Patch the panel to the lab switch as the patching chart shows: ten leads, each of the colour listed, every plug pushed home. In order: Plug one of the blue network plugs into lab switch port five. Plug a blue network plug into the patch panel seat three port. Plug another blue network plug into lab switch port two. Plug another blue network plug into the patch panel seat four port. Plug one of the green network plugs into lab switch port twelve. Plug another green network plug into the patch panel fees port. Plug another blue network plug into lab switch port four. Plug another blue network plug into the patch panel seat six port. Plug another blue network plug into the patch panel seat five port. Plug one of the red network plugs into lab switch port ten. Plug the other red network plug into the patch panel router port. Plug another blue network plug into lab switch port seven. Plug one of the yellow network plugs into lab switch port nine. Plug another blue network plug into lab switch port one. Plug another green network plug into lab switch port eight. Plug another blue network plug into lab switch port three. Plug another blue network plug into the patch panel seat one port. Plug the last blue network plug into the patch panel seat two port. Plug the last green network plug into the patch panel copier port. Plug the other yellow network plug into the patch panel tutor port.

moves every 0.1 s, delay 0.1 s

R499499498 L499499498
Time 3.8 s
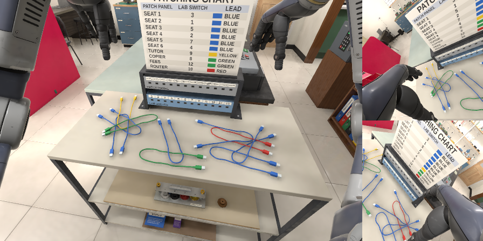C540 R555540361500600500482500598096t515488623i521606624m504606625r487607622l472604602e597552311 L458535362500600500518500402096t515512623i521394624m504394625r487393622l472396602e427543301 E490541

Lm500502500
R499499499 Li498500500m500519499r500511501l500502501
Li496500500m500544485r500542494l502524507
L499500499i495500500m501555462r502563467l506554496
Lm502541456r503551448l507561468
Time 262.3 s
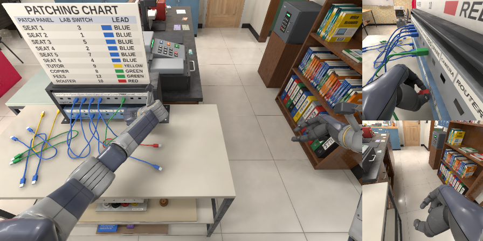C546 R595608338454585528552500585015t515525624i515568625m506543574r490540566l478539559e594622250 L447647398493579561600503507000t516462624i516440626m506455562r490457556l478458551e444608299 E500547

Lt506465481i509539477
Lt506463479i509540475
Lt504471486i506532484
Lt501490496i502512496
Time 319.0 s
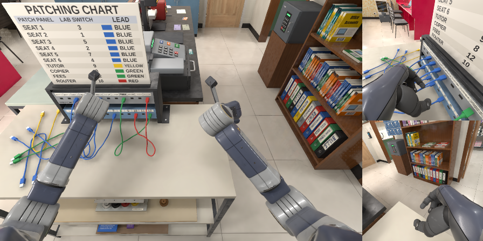C546 R537614373479572566595500531015t515525624i515568625m506543574r490540566l478539559e573619285 L420617375513576563599494487015t515474624i515432625m506457574r490459565l478461560e414614277 E500547

R493500503501503501500 L493490472497518502500
R499500500 L494491471497519502500r500500501
L494492471498519502500e491504472
L494492472498519503500e491502473
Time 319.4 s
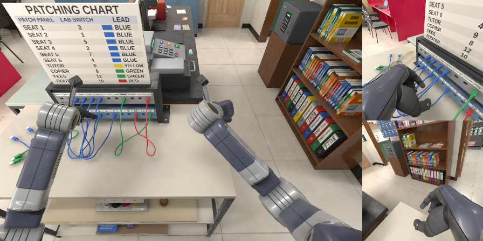C546 R534614375481571568596500526015t515525624i515568625m506543574r490540566l478539559e569617290 L417613363528579554592495460015t515474624i515431625m507457574r490460566l478461560e410618265 E500547

R501499499 L493492472498519503500e492501475
L492491472498519502500e493500477
L492491472498519503500e492498479
L493491472499519503500e492497480
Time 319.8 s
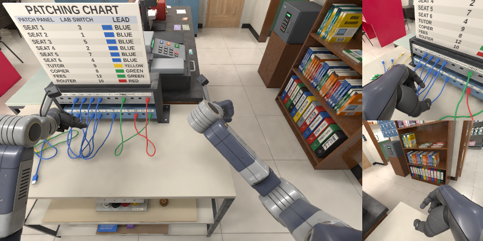C546 R534614375481571568596500527015t515525624i515568625m506543574r490540566l478539559e569617290 L414609351539582543577497436015t515474624i515431625m507457574r490460566l478461560e407619253 E500547

L493493473499518503500
L493494474499516503500
L495495480499512502500
L498496487499508501500
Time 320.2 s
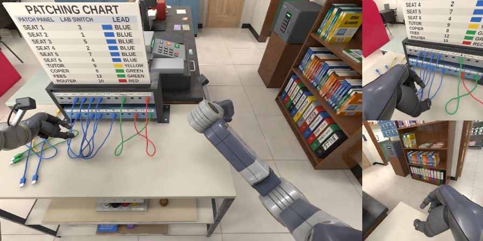C546 R534614375481571568596500527015t515525624i515568625m506543574r490540566l478539559e569616290 L411607339544584531558499419015t515474624i515431625m507457574r490460566l478461560e404618245 E500547

L500497494500505500500
L501498498500502500500
L501499499
hold
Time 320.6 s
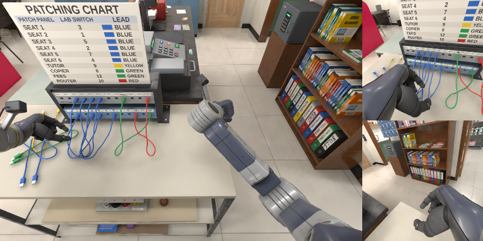C546 R534614375481571568596500527015t515525624i515568625m506543574r490540566l478539559e569616290 L411606337545585528553499415015t515474624i515431625m507457574r490460566l478461560e404617243 E500547

hold
hold
L502500499
R502499499
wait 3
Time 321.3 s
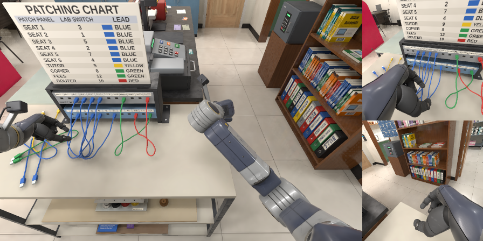C546 R534614375481571568596500527015t515525624i515568625m506543574r490540566l478539559e569616290 L411606337545585528553499416015t515474624i515431625m507457574r490460566l478461560e404617243 E500547

B500501500
B500504500
B501509500
B501514500
B501519500
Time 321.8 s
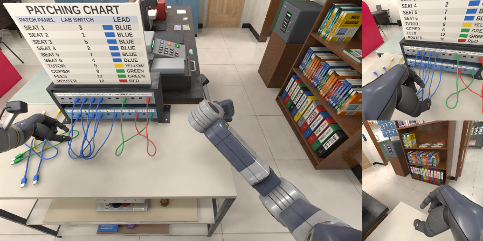C546 R534614376481571568596501527015t515525624i515568625m506543574r490540566l478539559e568617290 L411606337545585528554499416015t515474624i515431625m507457574r490460566l478461560e403617243 E500547

B501523500
B501528500
B502532500
B502536500
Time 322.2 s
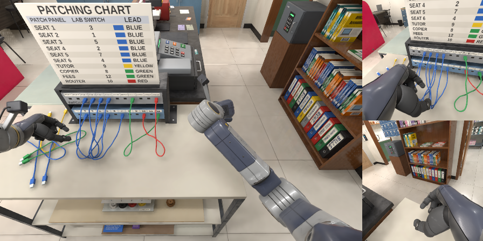C546 R534614375481571568596500527015t515525624i515568625m506543574r490540566l478539559e569616290 L411606337545585528554499416015t515474624i515431625m507457574r490460566l478461560e403617243 E500547

B502540500
L500500499 B502544500
B503547500
B503550500
